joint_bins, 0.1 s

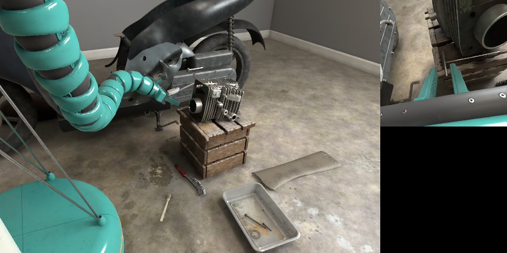R joints -12 9 -6 19 -57 -25 -120, 730 -182 320, 55 -56 -61, -71 -70 0, 26. Torso joints 230. Camera -267 -632 884, 79 30 -54, 35 -94 0

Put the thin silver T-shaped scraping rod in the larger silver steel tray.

129 128 128 127 129 129 130 68 128
